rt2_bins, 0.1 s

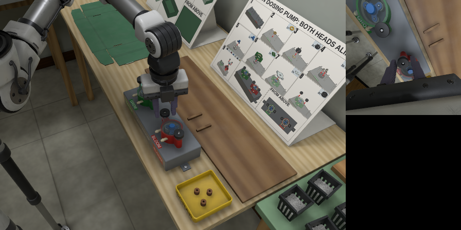R 594 -119 109, 0 0 -100, 96 -27 0, 34. Base. Camera 350 -630 706, 32 60 -73, 89 -46 0

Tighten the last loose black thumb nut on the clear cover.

0 128 128 128 128 128 134 211 128 128 128
